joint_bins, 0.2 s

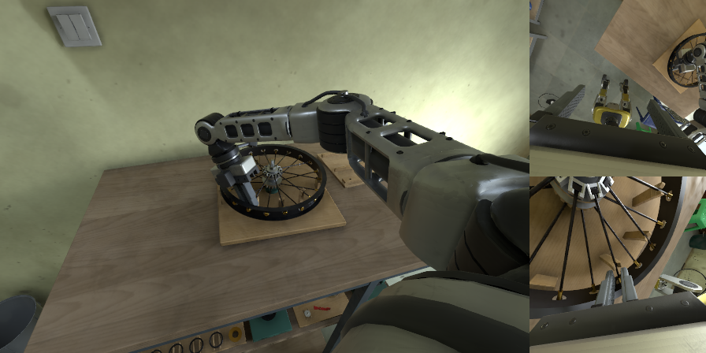R joints 81 36 -97 65 94 -103 98, 458 -295 77, -45 -15 -88, -82 -32 47, 12. L joints 135 12 -91 64 -52 115 -120, 400 48 510, 0 0 -100, 0 -100 0, 110. Torso joints 485. Base. Head -39 39. Camera 106 -54 509, 60 -49 -63, -63 -77 0

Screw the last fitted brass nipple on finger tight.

127 127 129 124 128 126 127 1 128 127 128 128 128 128 128 255 128 128 128 128 128 128
